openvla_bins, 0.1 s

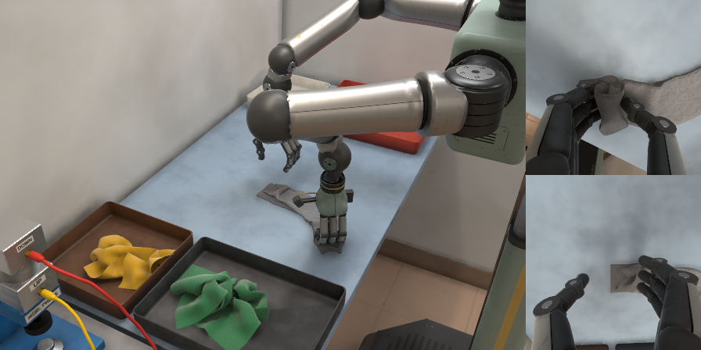R 37 -46 1577, 0 82 57, 88 27 -39, 73, tips 0 -46 145, 23 44 146, 0 44 146, -23 44 147. L 167 150 1398, 0 83 56, -12 -56 82, 23, tips 0 19 144, 23 -22 146, 0 -22 146, -23 -20 146. Base. Camera 933, 0 -83 -56

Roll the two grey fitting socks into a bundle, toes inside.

128 128 128 128 128 128 147 128 128 128 128 128 128 128 128 128 128 128 128 128 125 126 128 128 128 94 128 137 128 128 120 128 128 120 128 128 119 129 128 128 128
